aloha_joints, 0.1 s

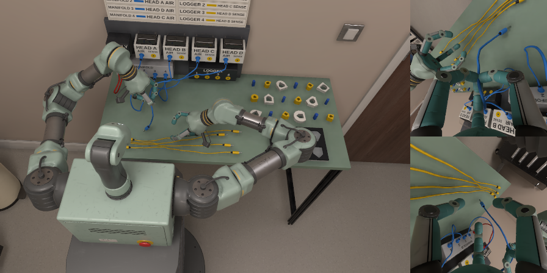R joints 85 61 -93 127 116 -52 -22, 398 -115 964, 5 70 -71, -8 71 70, 59, tips 0 -37 146, 33 19 146, -32 19 146. L joints 77 16 -50 104 -139 130 121, 462 -16 1068, 1 -42 -91, 8 91 -42, 0, tips 0 8 132, 7 -4 133, -3 -3 132. Torso joints 352. Base. Camera -296 -199 2035, 53 -2 -85, 4 -100 5
[1.346, 0.287, -0.867, 1.813, -2.420, 2.268, 2.113, 0.00, 0.000, 0.008, 0.132, 0.007, -0.004, 0.133, -0.003, -0.003, 0.132, 1.482, 1.065, -1.615, 2.222, 2.031, -0.903, -0.376, 0.41, 0.000, -0.037, 0.146, 0.033, 0.019, 0.146, -0.032, 0.019, 0.146, 0.352, 0.000, 0.000, 0.000]

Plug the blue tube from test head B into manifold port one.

[1.345, 0.287, -0.866, 1.813, -2.420, 2.268, 2.113, 0.07, 0.000, -0.007, 0.121, -0.014, 0.008, 0.113, 0.015, 0.008, 0.114, 1.374, 1.072, -1.605, 2.193, 2.073, -0.806, -0.456, 0.41, 0.000, -0.037, 0.146, 0.033, 0.019, 0.146, -0.032, 0.019, 0.146, 0.352, 0.000, 0.000, 0.000]
